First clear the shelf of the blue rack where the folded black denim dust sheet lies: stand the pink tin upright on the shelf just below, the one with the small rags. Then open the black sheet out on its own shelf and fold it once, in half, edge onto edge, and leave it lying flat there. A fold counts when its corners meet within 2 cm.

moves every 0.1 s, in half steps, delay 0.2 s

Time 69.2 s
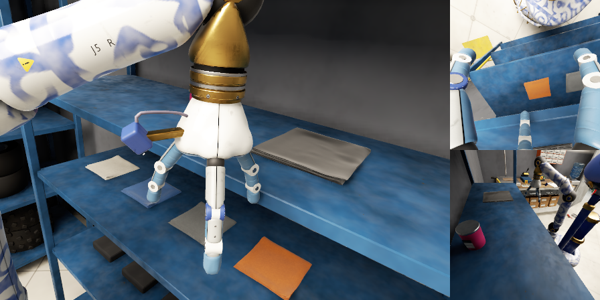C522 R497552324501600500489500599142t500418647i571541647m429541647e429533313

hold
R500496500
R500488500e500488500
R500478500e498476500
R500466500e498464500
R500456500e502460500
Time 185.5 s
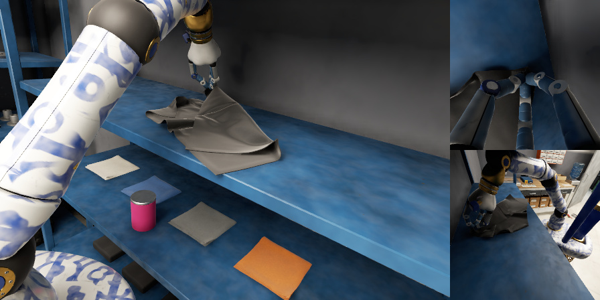C522 R492535464518587546597477505000t500493647i507505647m493505647e463503357

R507522511
R502506502
R500498500500500500500
hold
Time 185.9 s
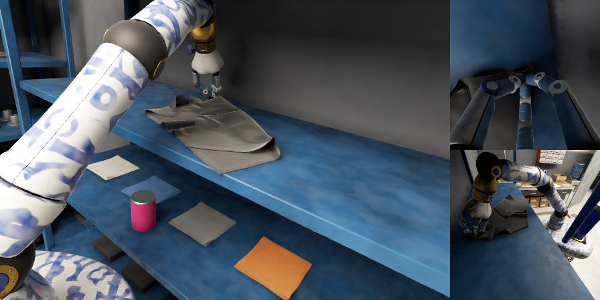C522 R494541467517589543597478506000t500493647i507505647m493505647e464510365

R500500500
hold
Rt500533475i461477460m537478462
Rt500522483i471483473m527483474
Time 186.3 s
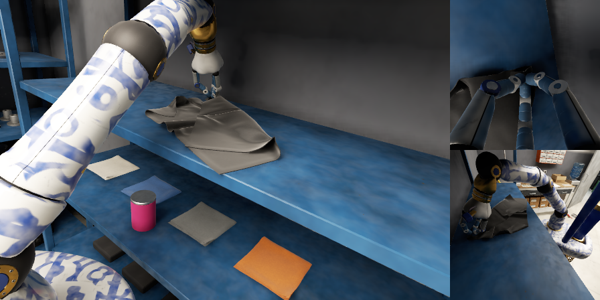C522 R494541467517589543597478506000t500493647i507505647m493505647e464510365

Rt500500495i494496492m505496493
Rt500484499i512507499m488506499
Rt500482500i515509500m485509500
Rt500482502i517511502m483510502
Rt500493501i508505501m492505502
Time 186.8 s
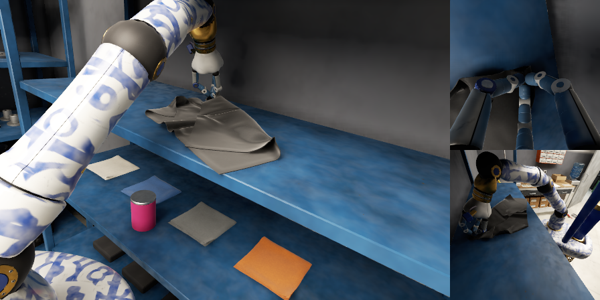C522 R494541467517589543597478506011t500485645i511506645m489506644e464510365

Rt500499501
Rt500501500i498499500m501499500
Rt500507497i490494496m509495496
Rt500513495i484491493m516491493
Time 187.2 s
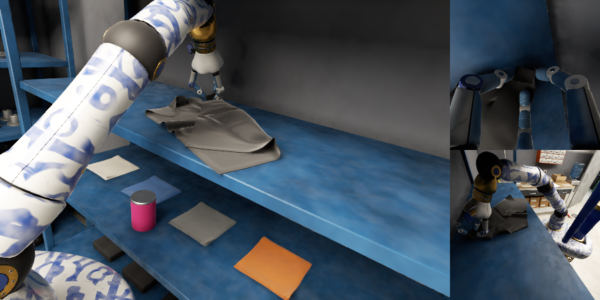C522 R494541467517589543597478506036t500474647i523513646m477513647e464510365

Rt500510496i487492494m513493494
Rt500504499i495497498m505497498
Rt500499502i501501502m499501502
Rt500490504i513507506m487507506
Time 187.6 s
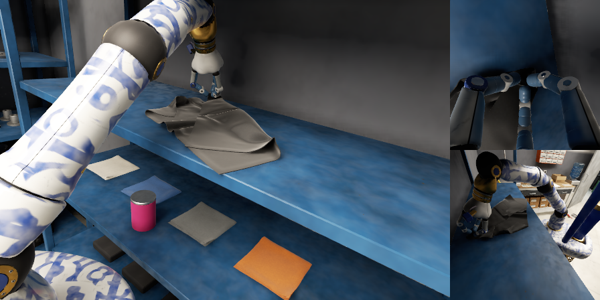C522 R494541467517589543597478506008t500485642i509505641m491505641e464510365

Ri512507505m488507505
hold
hold
R494476502512506497500t500498500i503502500m497502500
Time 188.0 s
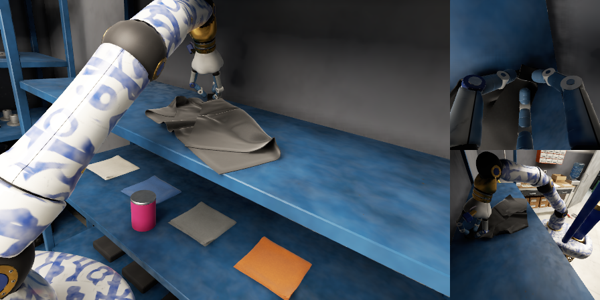C522 R494541467517589543597478506031t500475646i520512646m480512646e464510365

R490450497526510496500t500495500i505503500m495503500
R488436471534518497500
R493442441534524499500
R497462415526528504500
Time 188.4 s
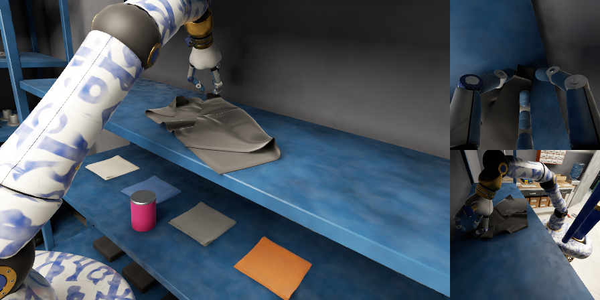C522 R492533466523581554597476495041t500471646i524514646m475514646e461501354

R500480402515528509500
R504490396511526513500
R504492394509526513500
R502492392509528513500
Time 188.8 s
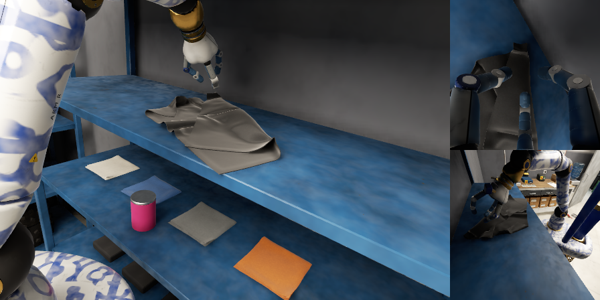C522 R492528447531573561595483473044t500470646i526515646m474515646e448487332

R502492394509526513500
R502492396509526513500
R504492394509526513500
R502492396509526513500
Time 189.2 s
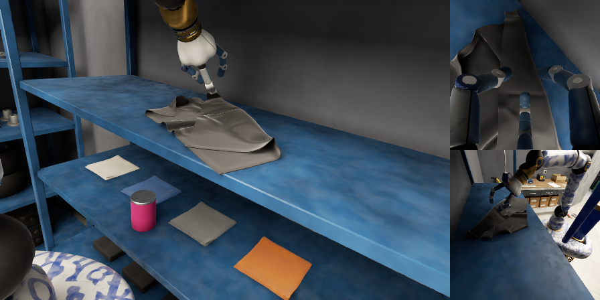C522 R493526424536571560588494453044t500470646i526515646m474515646e427484318

R502492396509526513500
R502492398507526513500
R502492400507526513500
R502494418507522511500
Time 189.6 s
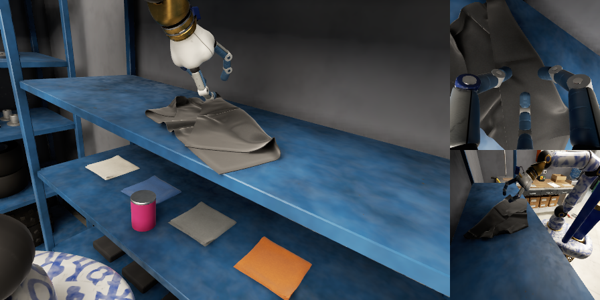C522 R494525402542569559578506437044t500470646i526515646m474515646e410486310

R501496442504514506500
R500498470500508504500
hold
hold
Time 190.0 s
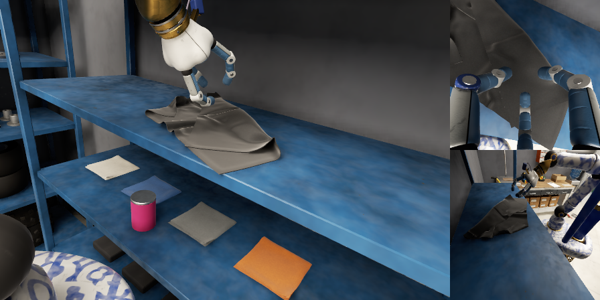C522 R495524389545569557570513429044t500470646i526515646m474515646e402489306

hold
R500508494492492499500
R501518490482482501500
R501528486472472500500
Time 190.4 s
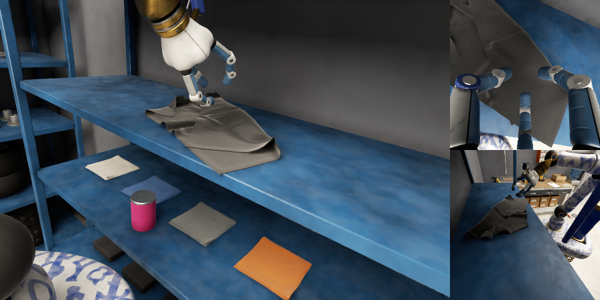C522 R495524389544570556570511430044t500470646i526515646m474515646e402489306

R499532484466468499500
R497534482462466499500
R497536482462466501500
R499536484459468505500
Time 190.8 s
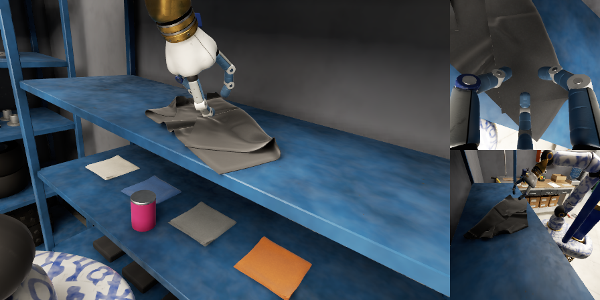C522 R494530385535580548582498443044t500470646i526515646m474515646e407487307

R499534488459472509500
R501530490459478517500
R503526492460484523500
R504520496468490522500
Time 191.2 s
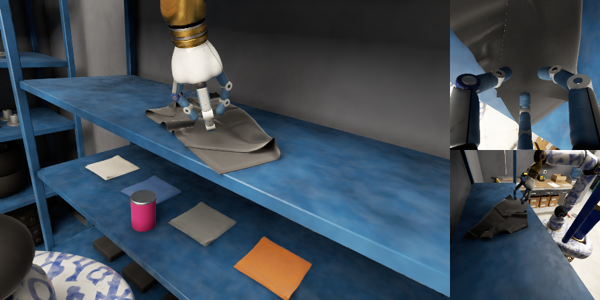C522 R493538382523593529593488465044t500470646i526515646m474515646e416485310

R502516498475494518500
R500510500483496513500
R500506500489498509500
R500504500491500507500
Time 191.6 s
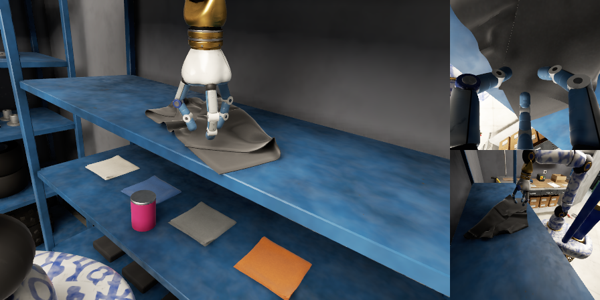C522 R494542380507599508596495474044t500470646i526515646m474515646e433484318

R500506500491500507500
R502508502493500508500
R502510502496500506500
R500514500
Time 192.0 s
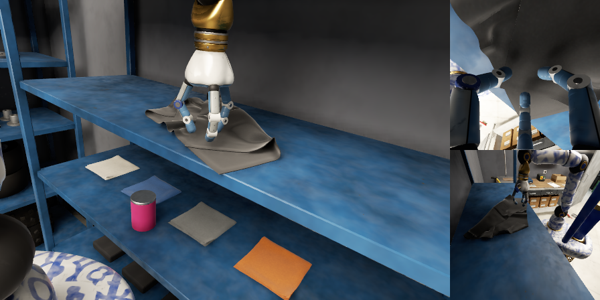C522 R494543380501600502597499474044t500470646i526515646m474515646e438484320

R498516500498500502500
R498510500
R500504500
hold
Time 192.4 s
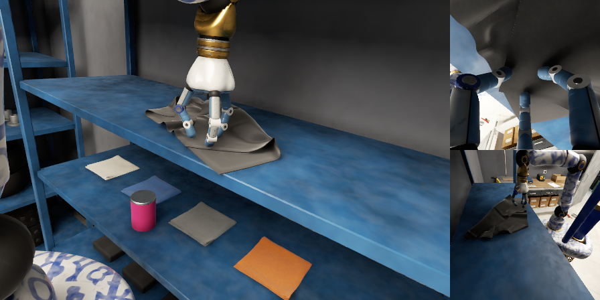C522 R494546380500600500597500474044t500470646i526515646m474515646e439484321

hold
Rt500505500i496498500m504498500
hold
Rm504498500
Rt500505500i496498500m504498500
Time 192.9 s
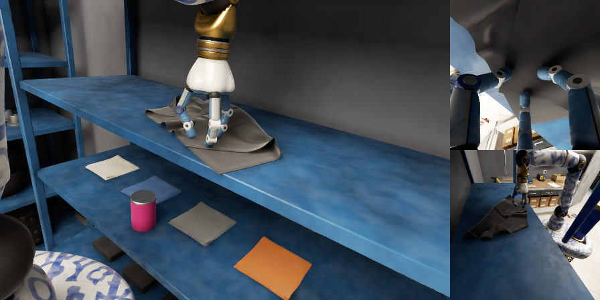C522 R494546380500600500597500474039t500473646i524514646m476514646e439484321

Ri496498500m504498500
Rt500505500m504498500
Rt500505500i496498500m504497500
Rt500505500i496498500m504497500
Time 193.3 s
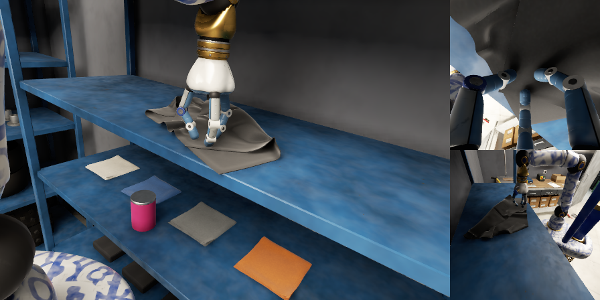C522 R494546380500600500597500474029t500478646i520512646m480512647e439484321

Rt500505500i496498500m504497500
Rt500505500i496497500m504498500
Rt500505500i496497500m504498500
Rt500505500i496497500m505498500
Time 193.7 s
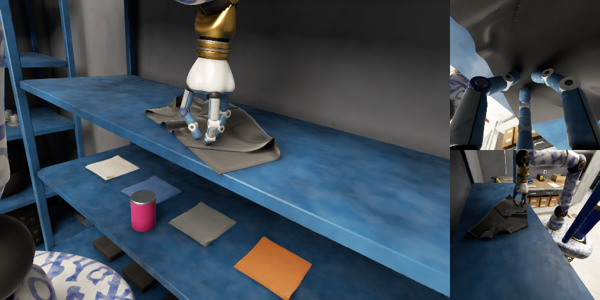C522 R494546380500600500597500474020t500484646i516510646m484509647e439484321

Rt500505500i496498500m505497500
Rt500505500i496498500m505497500
Rt500505500i496498500m505497500
Rt500505500i496497500m505497500
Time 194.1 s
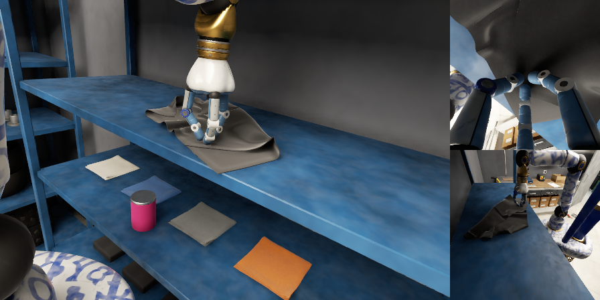C522 R494546380500600500597500474007t500491647i511507647m489506647e439484321

Rt500505500i496497500m505497499
Rt500505500i495497500m506497499
Rt500506499i495497499m506497499
Rt500505499i494496499m506496499
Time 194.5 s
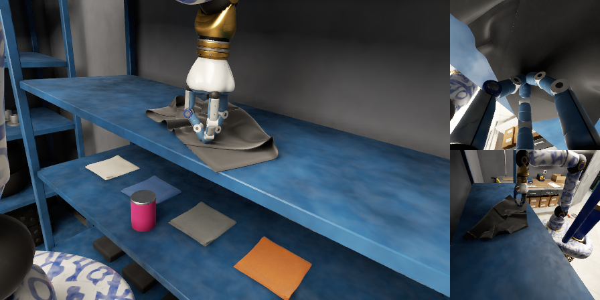C522 R494546380500600500597500474000t500495648i508505648m493504647e439484321

Ri493496499m507496499
Rt500504498i494496498m505496498
Rt500518490i481488486m520488486
Rt500530480i467481470m533480470
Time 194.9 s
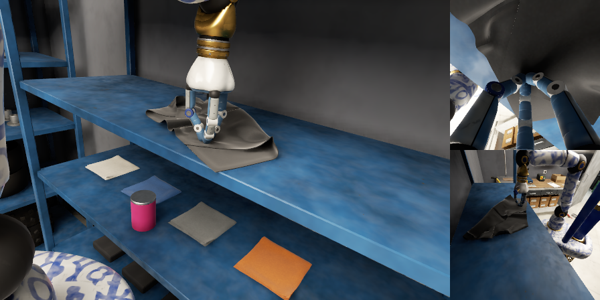C522 R494546380500600500597500474000t500494649i507504649m494504649e439484321

Rt500537471i460477456m541476455
hold
Rt500536471
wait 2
R500500504t500531476i465479463m536478462
R499500508t500509490i484490484m516489483
R500500506t500481499i511506497m488505496
Rt500475499i522512499m478511499
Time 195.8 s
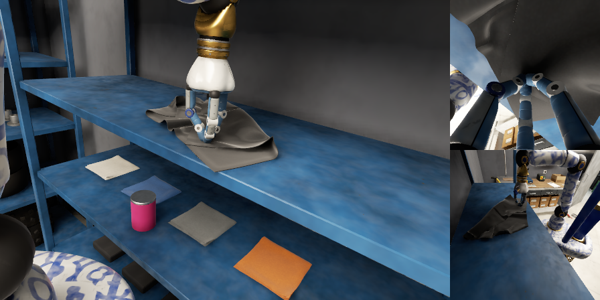C522 R494546381500600500597500474000t500496648i505504648m495504648e439484321

Rt500480500m478512501
Rt500486500m484509502
hold
hold
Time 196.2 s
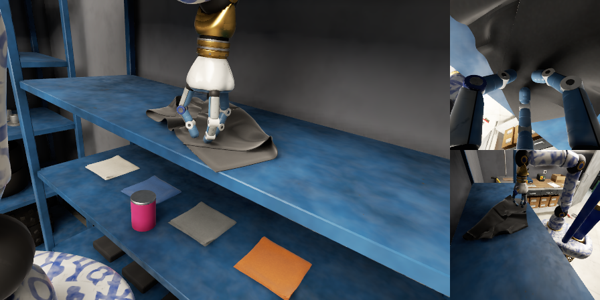C522 R493546381500600500597500474038t500473646i524514646m476513646e439484321

Rm500501500
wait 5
R500502500
R500504500
R500504500
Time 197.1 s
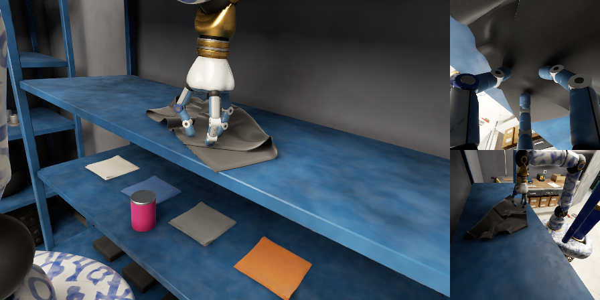C522 R493546381500600500597500474047t500469646i527516646m473516646e439484321

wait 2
Rt500504500i496498500m503497500
hold
Rt500504500m504498500
Rt500504500i496498500m504498500
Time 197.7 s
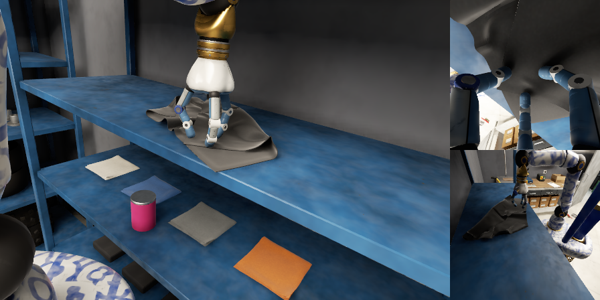C522 R494546381500600500597500474043t500471646i526515646m474515646e439484321

Rt500504500i496498500m504498500
Rt500504500i496498500m504498500
Rt500504500i496497500m504498500
Rt500504500i496497500m504498500
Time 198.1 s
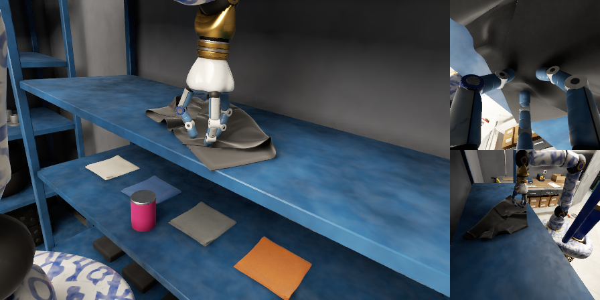C522 R494546381500600500597500474034t500476646i522513647m478513646e439484321

Rt500504500i496497500m504498500
Rt500504500i495498500m504498500
Rt500504500i495498500m504498500
Rt500504500i495498500m504498500
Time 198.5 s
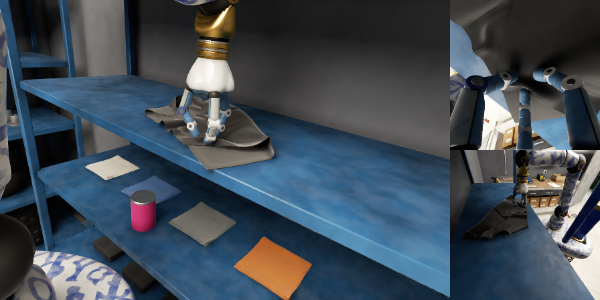C522 R494546381500600500597500474026t500481646i519510647m482510647e439484321

Rt500504500i495497500m504498500
Rt500504500i495497500m504498500
Rt500504500i495497499m505498500
Rt500504500i495497499m505498500
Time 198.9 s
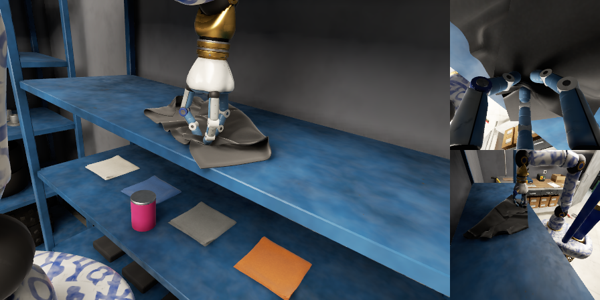C522 R494546381500600500597500474016t500485646i514508647m485508647e439484321

Rt500505500i495497500m505497500
Rt500505500i495498500m505497500
Rt500505500i495498500m505497500
Rt500505500i494497500m505497500
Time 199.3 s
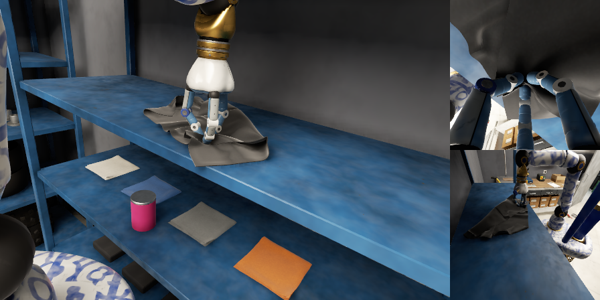C522 R493546381500600500597500474006t500490647i510505647m490506647e439484321

Rt500506499m502499499
Rt500507499i493496499
Rt500509495i489494493m511493493
Rt500521487i474485480m528484481
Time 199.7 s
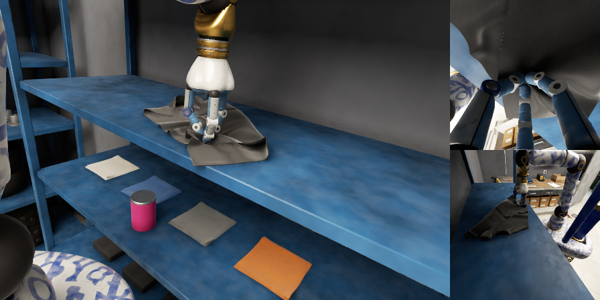C522 R493546381500600500597500474002t500493648i507505649m490506648e439484321

Rt500531476i463478463m539477464
Rt500534474i461477458m541476459
hold
Rt500533474
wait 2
R502494500506500494500
R504484500513500487500
R506476498517500483500
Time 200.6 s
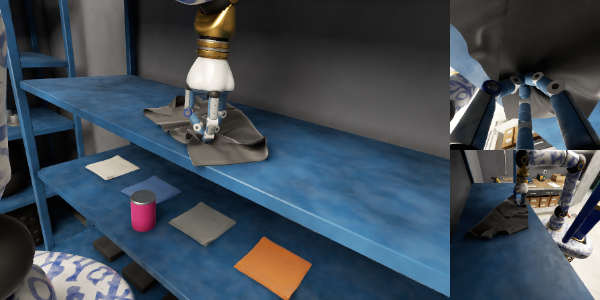C522 R494546381500600500597500474000t500494647i506502647m491505647e438484321

R506474498517500483500
R508476501520500479500
R510478501524500476500
R514474501526502472500
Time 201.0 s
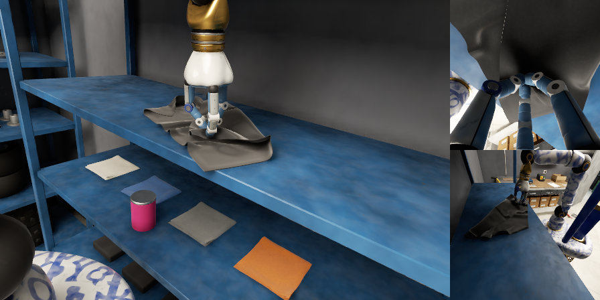C522 R495541382512599513596492474000t500494647i506502647m491505647e429484316

R522468504529502468500
R530462506531500466500
R532460506529500468500
R526466506524500474500
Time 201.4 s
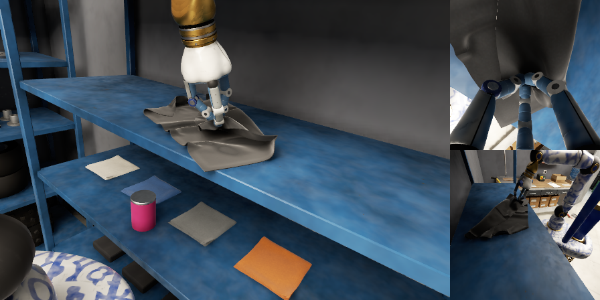C522 R500535383531590531593478470000t500494647i506502647m491505647e417485311

R518476505518500481500
R508488503511500489500
hold
hold
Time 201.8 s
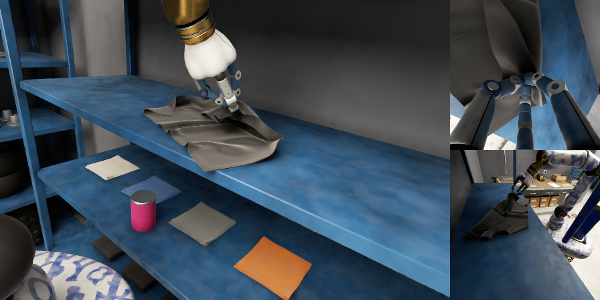C522 R504529385544578544589468467000t500494647i506502647m491505647e413486308

hold
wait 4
R504496500500500498500
R523484508505502492500
R545470516509502485500
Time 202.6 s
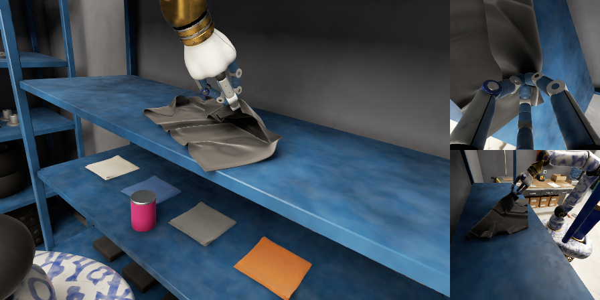C522 R505528385546576545588467466000t500494647i506502647m491505647e412486308

R566458523512502479500
R582452528514504475500
R594466533510504479500
R602486534501502488500
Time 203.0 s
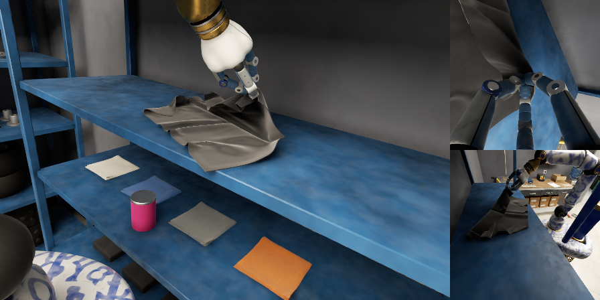C522 R518520389556566550582458461000t500494647i506502647m492505647e418485311

R605512536492502499500
R604530534487502509500
R598546534481502517500
R592554531476502524500
